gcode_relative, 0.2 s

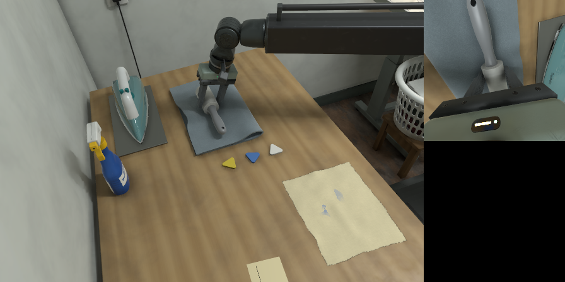R 904 -445 42, 27 -13 -95, 96 -1 28, 51. Camera 1074 332 709, -14 -67 -73, -95 30 -10

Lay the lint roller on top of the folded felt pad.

G91 G1 X-0.4 Y0.1 Z-0.2 A0.0 B0.0 C0.0 S71.9
